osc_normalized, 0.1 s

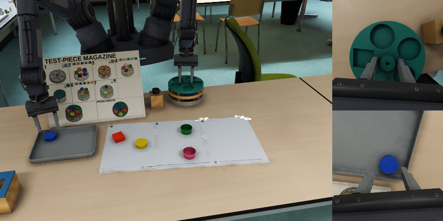R 472 -379 61, 0 0 -100, 16 -99 0, 58. L 304 245 102, 17 -6 -98, -36 -93 0, 44. Base. Camera 1516 -111 722, -83 17 -53, 22 97 -3

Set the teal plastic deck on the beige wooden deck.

[0.000, 0.000, 0.000, 0.000, 0.000, 0.000, -0.06, -0.001, 0.001, 0.012, 0.000, 0.000, 0.000, 0.20, 0.000, 0.000, 0.000]
